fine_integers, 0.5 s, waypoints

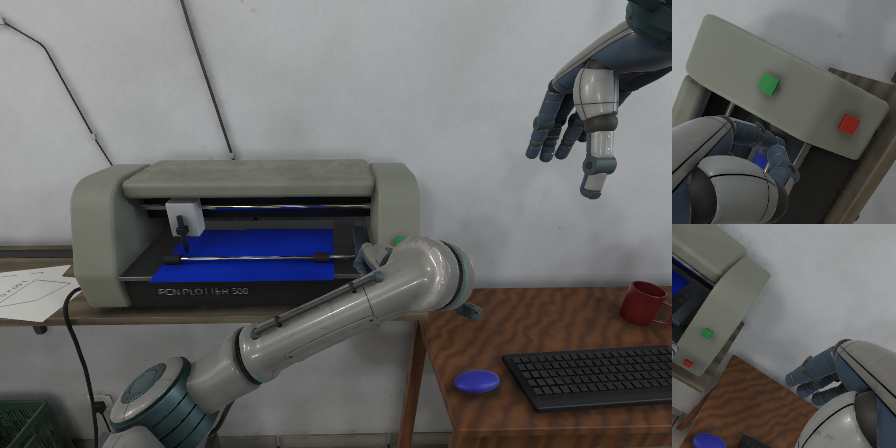R 516 -148 387, 0 0 -100, 100 7 0, 93, tips 15 -10 122, 21 103 119, 4 105 123, -13 105 119, -28 101 98. L 611 43 123, 23 41 -88, -96 -4 -27, 0, tips 33 -78 95, 29 -110 116, 5 -29 74, -8 -26 68, -19 -28 64. Camera 139 17 486, 88 17 -44, 19 -98 0
51649,-14805,38666,21360,23026,-5,9310,1482,-972,12204,2128,10338,11906,394,10491,12290,-1256,10536,11947,-2838,10149,9843,61116,4316,12333,-19718,17836,1473,0,3289,-7826,9461,2873,-10972,11618,534,-2889,7426,-788,-2585,6829,-1907,-2815,6427

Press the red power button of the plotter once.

51715,-14843,38636,21360,23030,-1,9310,1481,-970,12205,2128,10337,11907,393,10490,12291,-1256,10535,11947,-2838,10148,9843,61806,277,6138,-19472,17474,3152,0,3296,-7856,9496,2935,-10903,11660,536,-2881,7432,-829,-2625,6910,-1824,-2830,6407
